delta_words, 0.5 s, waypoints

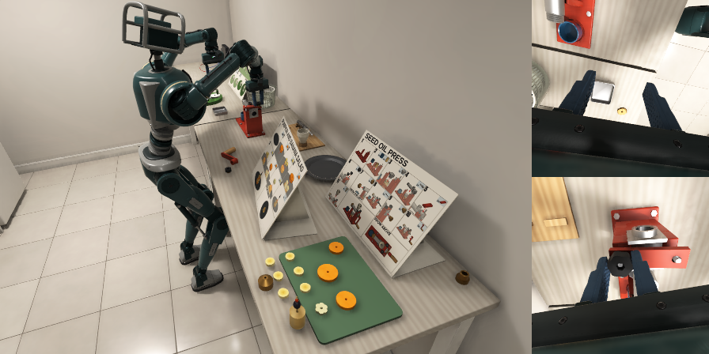R -71 611 1626, 0 100 0, -89 0 -45, 28. L -297 495 1747, 0 100 0, -95 0 -31, 62. Base. Camera 785, -3 55 83, 100 5 0

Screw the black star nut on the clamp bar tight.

R cw 12 close 4 L down 1 tipaway 0 B500500500
